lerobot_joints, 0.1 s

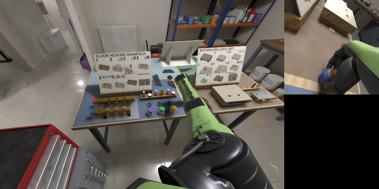R joints 33 45 41 -90 98, 398 -667 37, 0 0 -100, -63 -77 0, 28, tips 15 24 124, 24 66 125, 7 66 125, -10 41 63. Torso joints 762. Base. Head -33 46. Camera 117 -45 679, 58 -38 -72, -55 -84 0
{"j1.pos": 33.3, "j2.pos": 45.2, "j3.pos": 40.7, "j4.pos": -89.9, "j5.pos": 98.3, "grip.pos": 29, "thumb_x.pos": 14.9, "thumb_y.pos": 23.5, "thumb_z.pos": 124.1, "index_x.pos": 24.1, "index_y.pos": 65.9, "index_z.pos": 125.4, "middle_x.pos": 6.6, "middle_y.pos": 66.4, "middle_z.pos": 125.0, "ring_x.pos": -10.0, "ring_y.pos": 40.6, "ring_z.pos": 62.9, "t1.pos": 762.3, "forward.pos": 0.0, "left.pos": 0.0, "turn_left.pos": 0.0, "pan.pos": -33.3, "tilt.pos": 45.9}

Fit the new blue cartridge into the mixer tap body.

{"j1.pos": 33.3, "j2.pos": 45.3, "j3.pos": 41.0, "j4.pos": -90.3, "j5.pos": 98.2, "grip.pos": 13, "thumb_x.pos": 16.9, "thumb_y.pos": 43.3, "thumb_z.pos": 119.2, "index_x.pos": 22.0, "index_y.pos": 55.6, "index_z.pos": 122.5, "middle_x.pos": 6.1, "middle_y.pos": 57.1, "middle_z.pos": 121.8, "ring_x.pos": -10.0, "ring_y.pos": 40.6, "ring_z.pos": 60.5, "t1.pos": 762.3, "forward.pos": 0.2, "left.pos": 0.0, "turn_left.pos": 0.0, "pan.pos": -33.1, "tilt.pos": 45.9}
